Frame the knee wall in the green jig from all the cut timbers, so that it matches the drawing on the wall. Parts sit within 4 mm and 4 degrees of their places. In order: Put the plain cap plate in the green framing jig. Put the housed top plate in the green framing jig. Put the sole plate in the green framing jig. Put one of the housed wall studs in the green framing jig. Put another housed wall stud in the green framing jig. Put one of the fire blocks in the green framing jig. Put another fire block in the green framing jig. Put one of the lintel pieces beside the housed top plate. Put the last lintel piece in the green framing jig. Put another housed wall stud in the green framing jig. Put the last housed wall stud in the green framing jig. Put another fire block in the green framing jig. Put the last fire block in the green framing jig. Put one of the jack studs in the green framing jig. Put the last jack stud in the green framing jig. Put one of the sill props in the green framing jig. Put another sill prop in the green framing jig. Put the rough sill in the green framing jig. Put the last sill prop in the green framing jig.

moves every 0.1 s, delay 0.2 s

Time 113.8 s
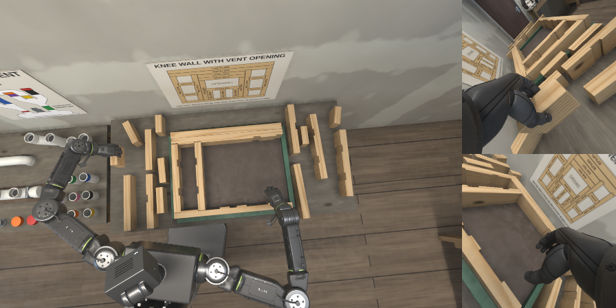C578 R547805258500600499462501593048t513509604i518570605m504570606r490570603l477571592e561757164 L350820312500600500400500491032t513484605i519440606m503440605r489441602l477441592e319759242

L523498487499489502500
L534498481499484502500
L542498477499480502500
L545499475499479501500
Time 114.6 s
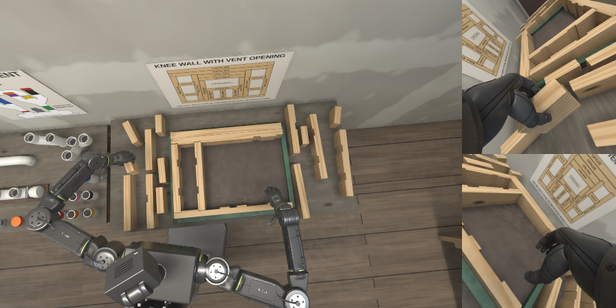C578 R547805258500600499462501593048t513509604i518570605m504570606r490570603l477571592e561757164 L370821302496600497409495459032t513484605i519440606m503440605r489441602l477441592e314758233

L546498479498478500500
L545498484497477500500
L545499491496477500500
L545499497496478501500e527488539
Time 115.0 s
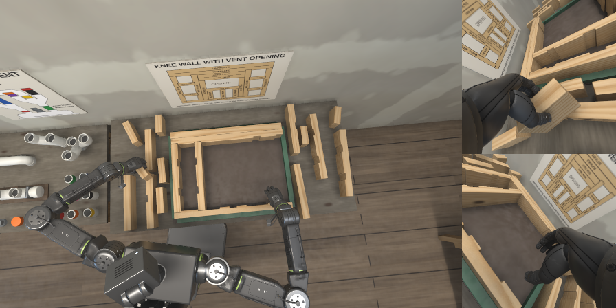C578 R547805258500600499462501593048t513509604i518570605m504570606r490570603l477571592e561757164 L388820293495600492425491434032t513484605i519440606m503440605r489441602l477441592e316755237

L544499504495478501500e532487542
L543498510495478501500
L541499515494478501500
L540500519494478500500
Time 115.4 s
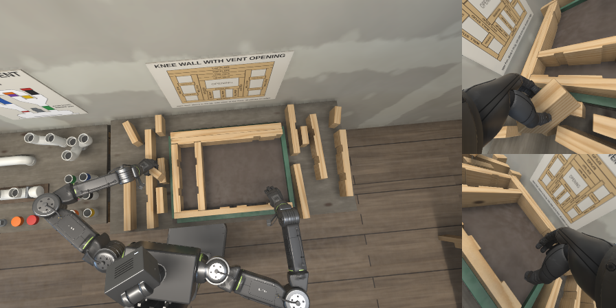C578 R547805258500600499462501593048t513509604i518570605m504570606r490570603l477571592e561757164 L404820294496599485446486417032t513484605i519440606m503440605r489441602l477441592e326752251

L539501521494478500500
L539501523494478499500
L539500524494478499500
L539499525494479499500e549500526
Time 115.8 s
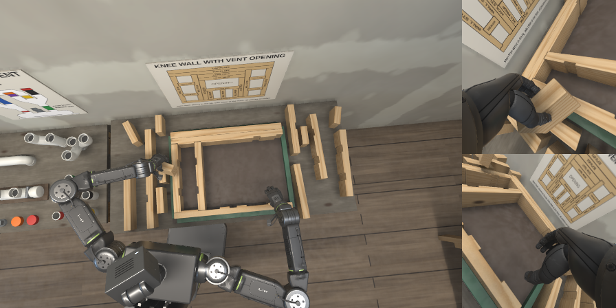C578 R547805258500600499462501593048t513509604i518570605m504570606r490570603l477571592e561757164 L418821301501597477469478407032t513484605i519440606m503440605r489441602l477441592e342751264

L538499525494479498500e548500522
L536499524495481498500
L528499518496485498500
L519498512498489499500
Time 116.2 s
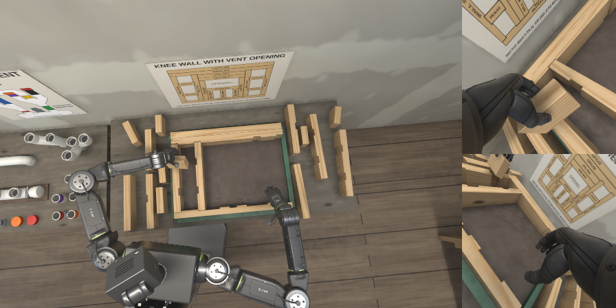C578 R548805258500600499462501593048t513509604i518570605m504570606r490570603l477571592e561757164 L430821309508595471490472405032t512484605i519440606m503440605r489441602l477441592e354751270

L509498506499494499500
L503498502500497499500
hold
hold
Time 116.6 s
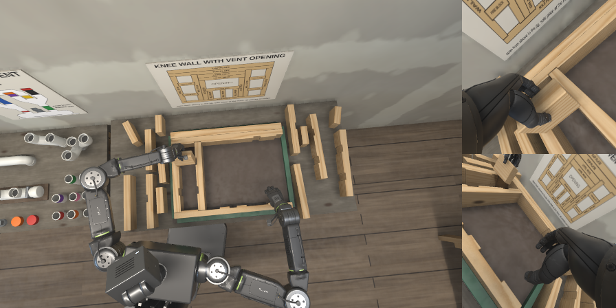C578 R548805258500600499462501593048t513509604i518570605m504570606r490570603l477571592e561757164 L437821313513594469502469405032t512484605i519440606m503440605r489441602l477441592e364752274

hold
Lt502462484
hold
L497499500
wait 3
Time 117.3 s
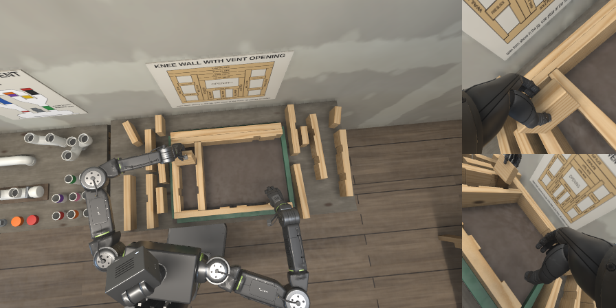C578 R548805258500600499462501593048t513509604i518570605m504570606r490570603l477571592e561757164 L437821313513594469502469405032t513484605i519440606m503440605r489441602l477441592e364752274

hold
L499502499
L499506499
L499508499
L498508499499501499500
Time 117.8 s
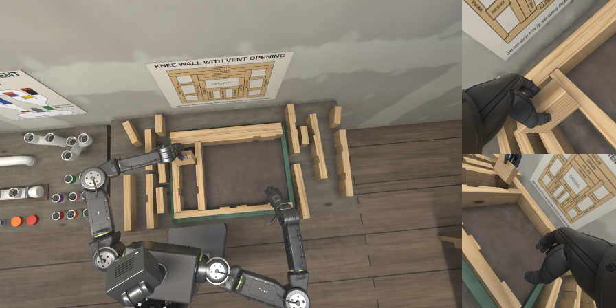C578 R548805258500600499462501593048t513509604i518570605m504570606r490570603l477571592e561757164 L437821314513594469502469405032t513484605i519440606m503440605r489441602l477441592e364752274

L499508499
L499508499
L498505499
L496502498
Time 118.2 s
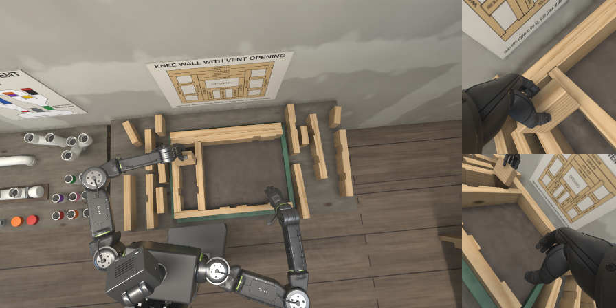C578 R548805258500600499462501593048t513509604i518570605m504570606r490570603l477571592e561757164 L437825314513594468501468405032t513484605i519440606m503440605r489441602l477441592e364754274

L495500498
L495500498
L498501499500500503500
L501502500499500506500
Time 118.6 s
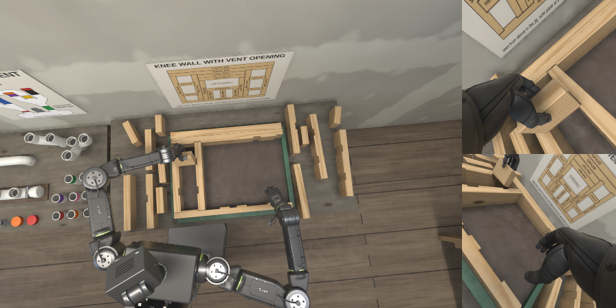C578 R548805258500600499462501593048t513509604i518570605m504570606r490570603l477571592e561757164 L436826313514594468501468405032t513484605i519440606m503440605r489441602l477441592e363755274

L504503501499500508500
L506503501499500508500
L504502502500500506500
L501501503
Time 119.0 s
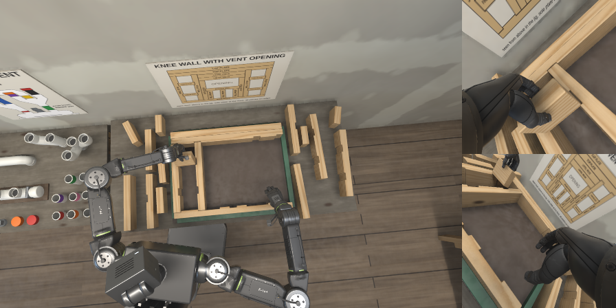C578 R548805258500600499462501593048t513509604i518570605m504570606r490570603l477571592e561757164 L437827314507594467503467406032t513484605i519440606m503440606r489441602l477441592e368755275

L499500504
L498500504501500501500
L499500499506500501500e502495500
L500500493512500501500
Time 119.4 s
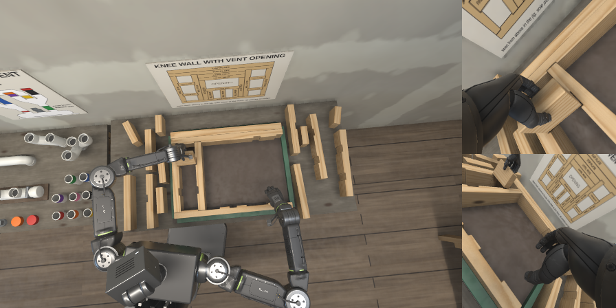C578 R548805258500600499462501593048t513509604i518570605m504570606r490570603l477571592e561757164 L438828315504594467504467406032t513484605i519440606m503440606r489441602l477441592e371755276

L500501489516500501500
L500501487517500501500
L500503486517501502500
L500503486517501502500t503462485i498521494
